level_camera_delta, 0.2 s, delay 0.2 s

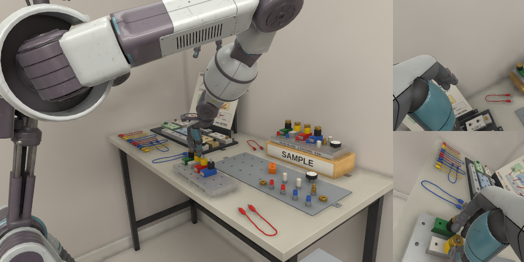R -27 423 1138, -1 100 7, -31 -7 95, 26, tips 21 35 153, 33 81 155, 9 81 154. L 50 48 1352, 0 100 0, -79 0 -62, 119, tips 22 14 152, 30 -130 154, 6 -130 154. Camera 1372, -2 29 96, 100 7 0

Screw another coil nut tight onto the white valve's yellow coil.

R501500500500500501499t500500500i500500500m500500500 L501499499500500500500
